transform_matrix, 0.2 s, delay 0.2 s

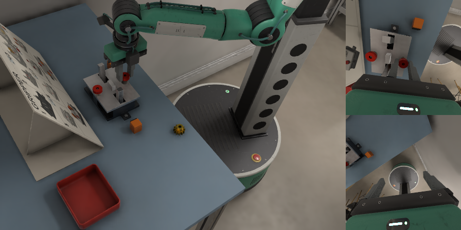R 495 -81 217, 0 0 -100, 0 -100 0, 110. L 547 204 81, 0 1 -100, -92 -38 -1, 26. Base. Camera 692 951 889, -24 -57 -79, -96 24 12
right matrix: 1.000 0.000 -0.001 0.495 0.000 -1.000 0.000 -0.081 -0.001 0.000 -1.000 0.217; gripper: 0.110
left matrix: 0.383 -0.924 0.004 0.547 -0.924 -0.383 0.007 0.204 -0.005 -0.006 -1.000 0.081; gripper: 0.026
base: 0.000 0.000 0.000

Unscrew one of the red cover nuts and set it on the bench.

right matrix: 1.000 0.000 0.000 0.495 0.000 -1.000 0.000 -0.081 0.000 0.000 -1.000 0.217
left matrix: 0.382 -0.924 -0.006 0.546 -0.924 -0.382 0.007 0.202 -0.009 0.003 -1.000 0.092; gripper: 0.000
